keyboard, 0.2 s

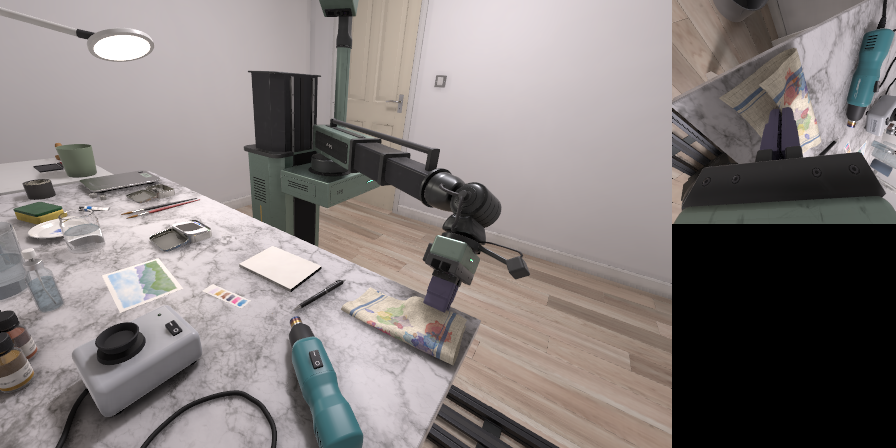R 191 329 409, -36 80 -48, -62 -59 -52, 2. Base. Camera 378, 2 42 91, 100 -5 0

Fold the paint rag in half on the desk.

> d1 f1 w1 i1 x2
